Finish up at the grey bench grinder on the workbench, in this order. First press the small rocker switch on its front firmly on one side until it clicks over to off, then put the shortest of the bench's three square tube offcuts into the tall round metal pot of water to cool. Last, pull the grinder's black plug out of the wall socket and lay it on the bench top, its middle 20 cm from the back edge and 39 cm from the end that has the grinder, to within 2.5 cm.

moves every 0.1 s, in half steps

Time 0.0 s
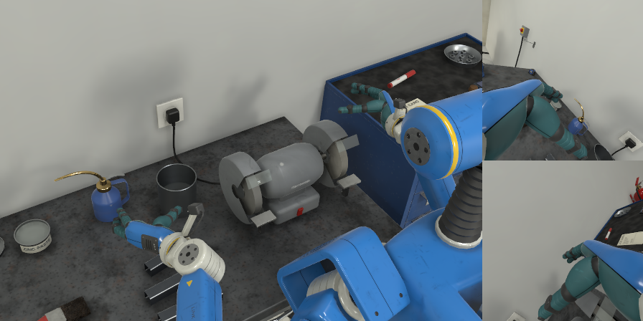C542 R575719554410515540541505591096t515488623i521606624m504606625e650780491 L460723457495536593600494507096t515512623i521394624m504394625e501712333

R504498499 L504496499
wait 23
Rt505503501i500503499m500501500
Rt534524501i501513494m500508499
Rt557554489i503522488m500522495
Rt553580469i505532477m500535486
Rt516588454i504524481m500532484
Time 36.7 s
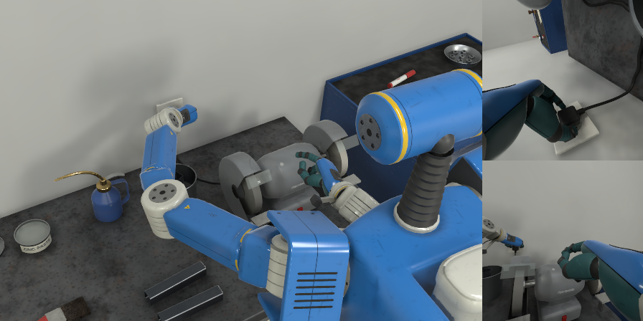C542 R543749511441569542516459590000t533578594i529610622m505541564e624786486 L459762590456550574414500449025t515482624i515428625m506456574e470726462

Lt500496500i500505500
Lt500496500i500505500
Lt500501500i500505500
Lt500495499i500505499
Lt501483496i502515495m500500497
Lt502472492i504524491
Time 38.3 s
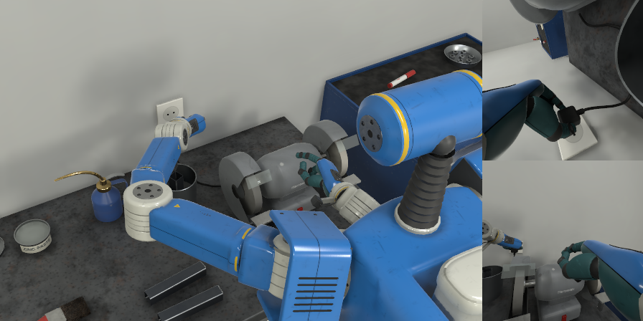C542 R543749510441569542516458590000t533578594i529610622m505541564e624786486 L466762579455550574414500448018t515477624i515433625m506456565e461716453

hold
hold
hold
hold
hold
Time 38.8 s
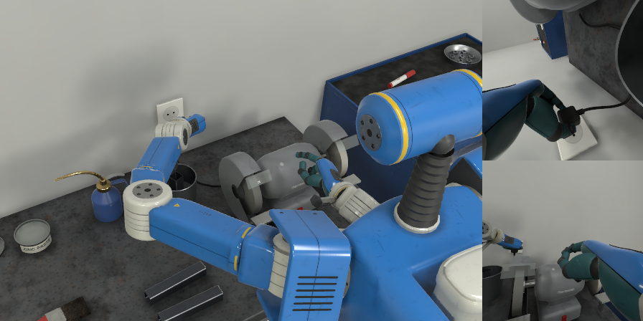C542 R543749510441569542516458590000t533578594i529610622m505541564e624786486 L466762579455550574414500448018t515477624i515433625m506455563e461716452

hold
hold
hold
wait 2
L508500497497500500500
L509506495493500498500t501478494i504522492
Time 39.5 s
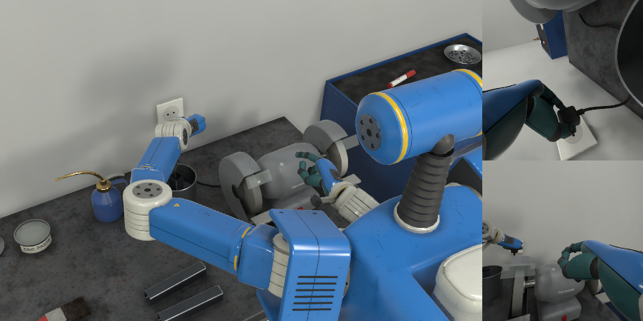C542 R543749511441569542516459590000t533578594i529610622m505541564e624786486 L466762579455551574414500448018t515477624i515433625m506455563e461716453

L515516493487500493500t500483496i503517495
L520526490480500490500t500487497i502514496
L527538486472500486500t501489498i502512497
L529544485468498485500t502491499i501510498
L527550486467498483500t503492499i502508498
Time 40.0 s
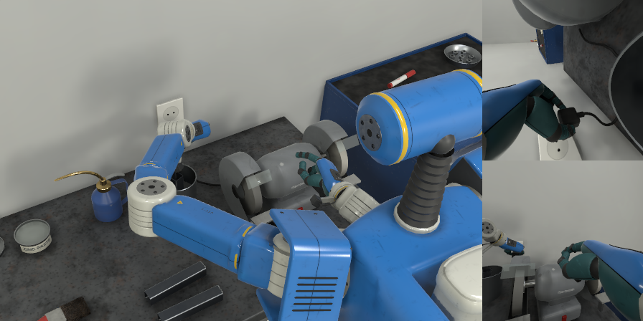C542 R543749510441569542516458590000t533578594i529610622m505541564e624786486 L470770576461567563414498448020t512479624i515433625m506455563e463716456

L527550486467498483500t503492499i501507498
L528550484467500483500t502493499
L529548482465500484500i500506499
L531548478464500483500m500500501
L532546475465498481500t501494499i501506499
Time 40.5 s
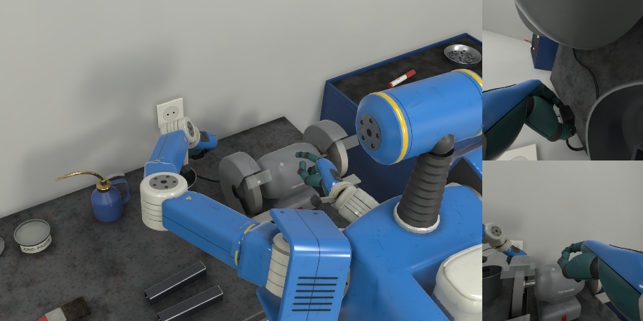C542 R543749511441569542516459590000t533578594i529610622m505541564e624786486 L477784572471587540414496449020t514479624i515432625m506455563e469720463

L531544471465498481500m500500502
L530542467467498483500
L530536464469498483500
L532532463472498484500
L529526465473498485500
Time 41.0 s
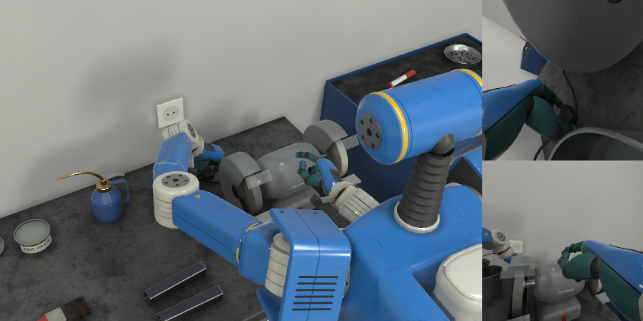C542 R543749511441569542516459590000t533578594i529610622m505541564e624786486 L485795563485598515415495448020t515479624i515432626m506455565e474724468

L525522468477500487500m500500501
L519514475483500491500
L512508483489500493500
hold
hold
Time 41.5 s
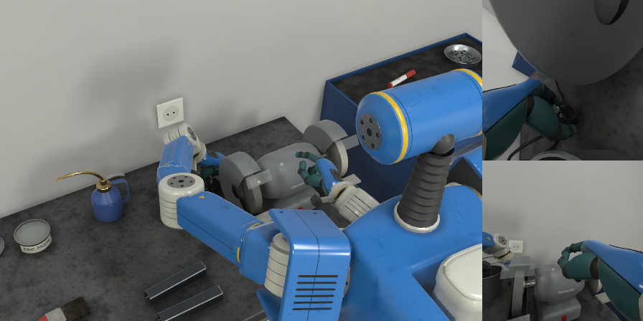C542 R543749511441569542516459590000t533578594i529610622m505541564e624786486 L489800558493600502414495449020t514479624i515432626m506455566e476726469

L502496496
hold
hold
hold
Lt500497499i500503499
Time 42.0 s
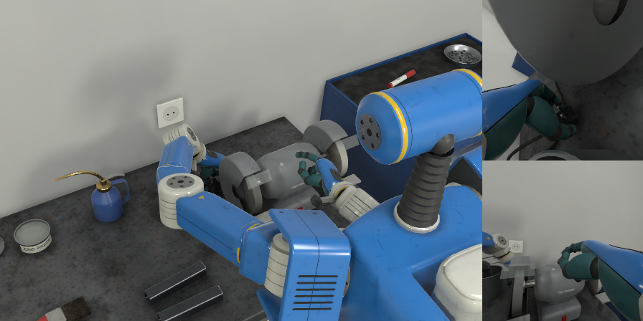C542 R543749511441569542516459590000t533578594i529610622m505541564e624786486 L489800557493600502414495449020t514479624i515432626m506455566e476726469

Lt500499500i500501500
Lt500502500i500498500
Lt500504500i500496500
Lt500508500i500490500m500500501
Lt501507500m500501504
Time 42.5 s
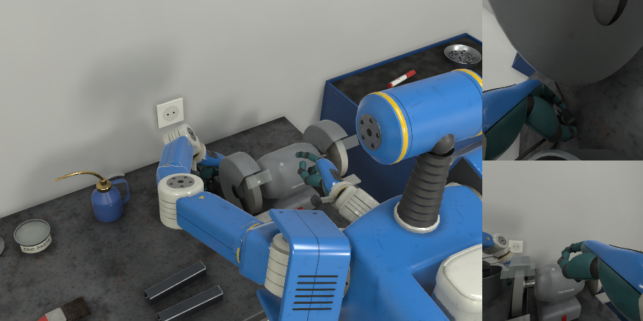C542 R543749511441569542516459590000t533578594i529610622m505541564e624786486 L489799557493600502414495449027t514483624i515427626m506455566e476726469

Lt501502500m500501505
Lm500500505
L502492499m500500504
L503482500m500500503
L501464502502500503500
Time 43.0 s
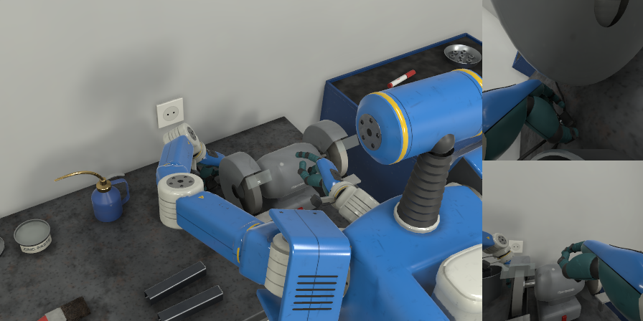C542 R543749511441569542516459590000t533578594i529610622m505541564e624786486 L489798558493600502414495449032t515485624i515421626m506456573e476726469

L498440504505500504500
L496414508511500507500
L495394509519500511500
L496382511527502515500
L495380509532502518500
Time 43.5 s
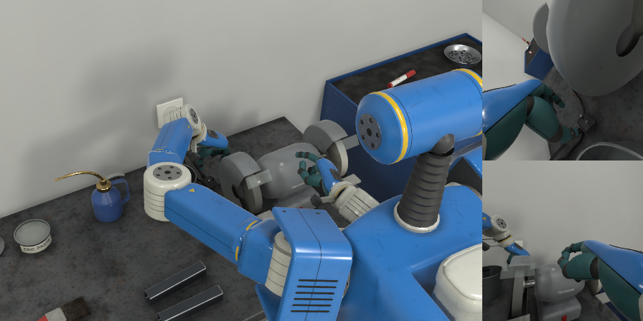C542 R543749511441569542516459590000t533578594i529610622m505541564e624786486 L487778560486598514414495448032t515485624i515421626m506456574e469713464

L495384509533502520500
L495396509529502518500
L496414508524502514500
L499440506517502509500
L501464504512500506500
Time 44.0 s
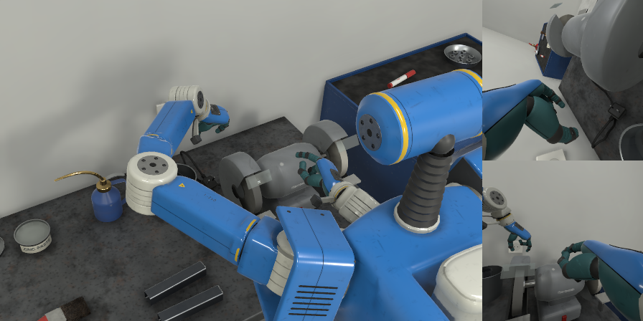C542 R543749511441569542516459590000t533578594i529610622m505541564e624786486 L485755563473589536414495449032t515485624i515421626m506456574e463701456

L501484502
hold
hold
hold
hold
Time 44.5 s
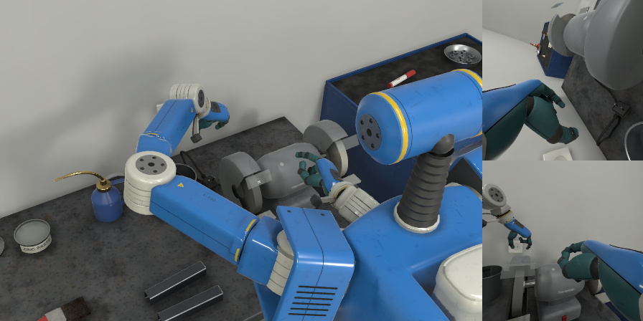C542 R543749511441569542516459590000t533578594i529610622m505541564e624786486 L485753564472588538415495448032t515485624i515421626m506456574e463700455

hold
hold
hold
hold
hold
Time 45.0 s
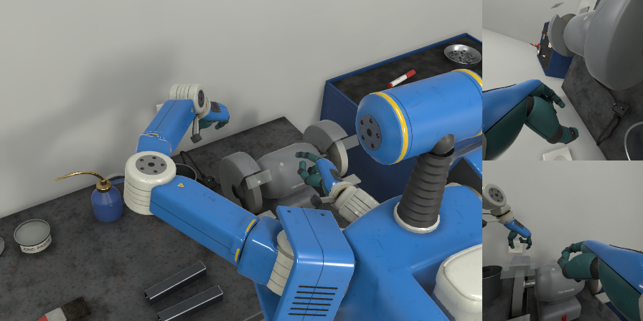C542 R543749511441569542516459590000t533578594i529610622m505541564e624786486 L485753564472588538415495448032t515485624i515421626m506456574e463700455

done
